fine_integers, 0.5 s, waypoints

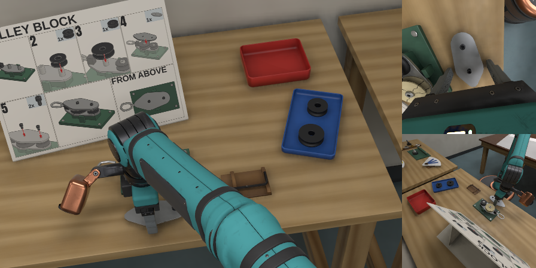R 532 -405 854, 0 0 -100, -42 91 0, 78. Base. Camera 154 231 1877, 25 -63 -74, -95 -30 -6
53212,-40546,85434,6757,-30678,-10,7838,0,0,0

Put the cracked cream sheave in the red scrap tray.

54194,-42430,92334,6760,-30670,-56,7838,7,-11,5
